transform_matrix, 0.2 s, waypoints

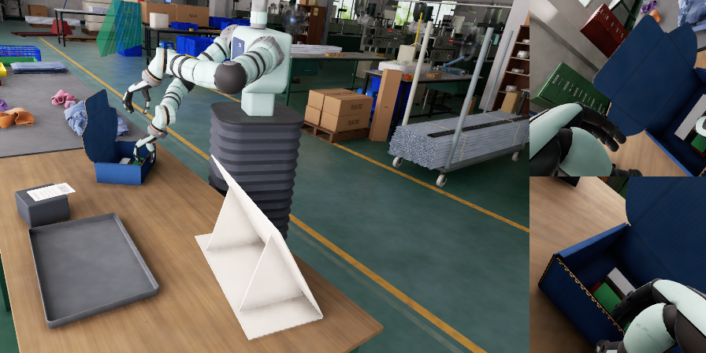R 435 93 861, -14 3 -99, 96 -24 -14, 23, tips 13 23 104, 18 57 105, 4 59 105. L 461 193 1092, 0 0 -100, -93 38 0, 32, tips 12 -17 104, 18 -61 105, 4 -62 105. Base. Camera 479 1553 1462, -32 -86 -40, -95 30 10
right matrix: 0.239 0.962 -0.135 0.435 0.971 -0.237 0.029 0.093 -0.004 -0.138 -0.990 0.861; gripper: 0.023; thumb: 0.013 0.023 0.104; index: 0.018 0.057 0.105; middle: 0.004 0.059 0.105
left matrix: -0.376 -0.927 0.002 0.461 -0.927 0.376 0.000 0.193 0.000 -0.002 -1.000 1.092; gripper: 0.032; thumb: 0.012 -0.017 0.104; index: 0.018 -0.061 0.105; middle: 0.004 -0.062 0.105
base: 0.000 0.000 0.000

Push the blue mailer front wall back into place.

right matrix: 0.253 0.958 -0.134 0.435 0.967 -0.251 0.034 0.093 -0.001 -0.138 -0.990 0.862; gripper: 0.028; thumb: 0.013 0.019 0.105; index: 0.018 0.059 0.106; middle: 0.004 0.060 0.105
left matrix: -0.375 -0.927 0.002 0.461 -0.927 0.375 0.001 0.193 -0.002 -0.002 -1.000 1.092; thumb: 0.013 -0.017 0.104; index: 0.017 -0.062 0.105
